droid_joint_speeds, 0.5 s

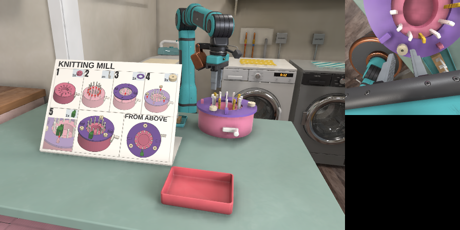R joints -22 -14 111 0 84 134, 474 170 145, 0 -1 -100, 93 -36 0, 32. Camera 1497 213 399, -92 -20 -35, -21 98 1

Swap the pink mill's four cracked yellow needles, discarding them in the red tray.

[0.00, 0.00, 0.06, 0.00, -0.06, 0.00, 0.71]
